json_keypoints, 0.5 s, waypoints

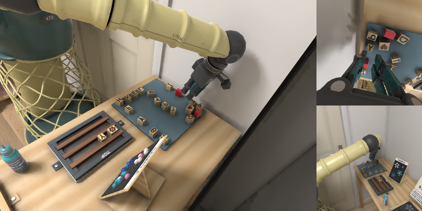R 808 152 75, -33 8 -94, -19 -98 -2, 24. Camera 1003 -378 536, -37 60 -71, 79 61 10
{"arm": {"points": [847.2, 141.8, 188.4, 812.3, 173.4, 75.8, 804.0, 130.3, 74.9]}}

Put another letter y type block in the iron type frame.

{"arm": {"points": [850.8, 147.5, 185.8, 815.3, 179.8, 73.7, 806.9, 136.7, 72.5]}}
